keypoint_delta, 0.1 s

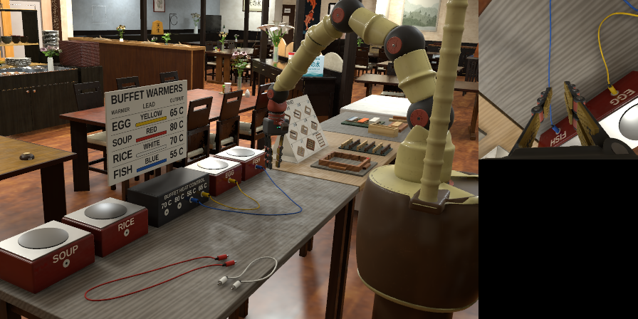R 157 563 1883, 0 100 1, -92 0 -38, 28. Base. Camera 674, 1 28 96, 100 -4 0

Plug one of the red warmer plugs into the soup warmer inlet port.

R502499465502500489498500505 B500500500
